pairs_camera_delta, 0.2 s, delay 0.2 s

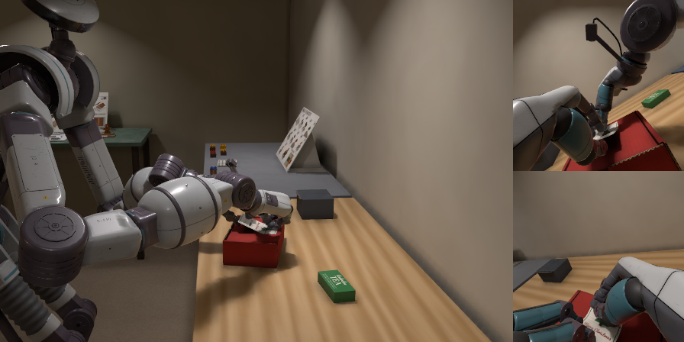R 38 139 1435, -9 52 85, 99 -2 12, 0, tips 19 55 151, 30 62 154, 6 61 152. L -40 127 1431, 56 82 10, -82 54 15, 15, tips 21 -39 153, 30 -75 155, 6 -74 154. Base. Camera 566, 0 -97 -23

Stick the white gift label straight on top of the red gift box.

R: position x=+0 y=+7 z=+1 rotation rx=-0.1 ry=+0.0 rz=+0.2 grip=+1 thumb thumb_x=+5 thumb_y=+23 thumb_z=-10 index index_x=-1 index_y=-17 index_z=-8 middle middle_x=+0 middle_y=-5 middle_z=-2 | L: position x=-18 y=-5 z=+1 rotation rx=+0.0 ry=+0.0 rz=+0.1 grip=+2 thumb thumb_x=+0 thumb_y=-1 thumb_z=+1 index index_x=+0 index_y=+0 index_z=+0 middle middle_x=+0 middle_y=+0 middle_z=+0 | base forward=+0 left=+0 turn_left=+0.0
